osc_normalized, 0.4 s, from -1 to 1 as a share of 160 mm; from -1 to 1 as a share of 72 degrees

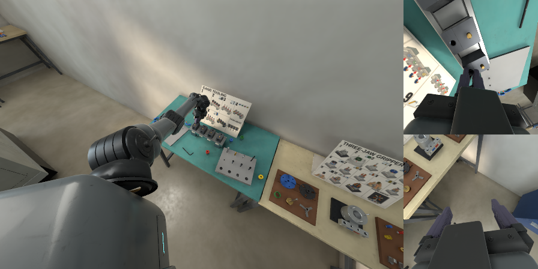R 532 -292 1104, 61 -11 -79, -4 -99 11, 94. L 308 746 982, -23 7 -97, -96 -17 22, 12. Base. Head 76 56. Camera 177 70 1800, 14 55 -82, 97 -24 0

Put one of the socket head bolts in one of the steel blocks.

[0.000, 0.000, 0.000, 0.000, 0.000, 0.000, -1.00, -0.003, 0.001, -0.003, -0.148, 0.037, -0.614, 1.00, 0.000, 0.000, 0.000, 0.000, 0.000]
